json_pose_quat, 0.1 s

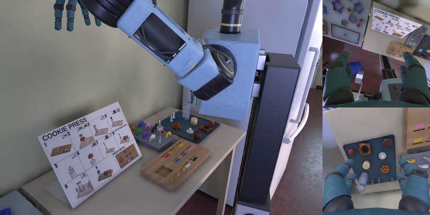R 191 -490 217, 0 0 -100, 47 88 0, 96, tips 19 -56 131, 19 57 132, -19 57 132, -19 -57 132. L 449 193 669, 0 0 -100, 0 -100 0, 112, tips 19 66 131, 19 -66 131, -19 -66 131, -19 66 131. Base. Camera -3 807 745, 29 -86 -41, -94 -33 2
{"right": {"position": [0.191, -0.490, 0.217], "rotation": [0.001, -0.244, -0.970, 0.000], "gripper": 0.096, "thumb": [0.019, -0.056, 0.131], "index": [0.019, 0.057, 0.132], "middle": [-0.019, 0.057, 0.132], "ring": [-0.019, -0.057, 0.132]}, "left": {"position": [0.449, 0.193, 0.669], "rotation": [0.000, 1.000, 0.001, -0.001], "gripper": 0.112, "thumb": [0.019, 0.066, 0.131], "index": [0.019, -0.066, 0.131], "middle": [-0.019, -0.066, 0.131], "ring": [-0.019, 0.066, 0.131]}, "base": [0.000, 0.000, 0.000]}

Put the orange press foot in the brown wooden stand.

{"right": {"position": [0.181, -0.508, 0.192], "rotation": [0.001, -0.245, -0.970, 0.000], "gripper": 0.079, "thumb": [0.019, -0.045, 0.131], "index": [0.019, 0.047, 0.131], "middle": [-0.019, 0.047, 0.131], "ring": [-0.019, -0.047, 0.131]}}
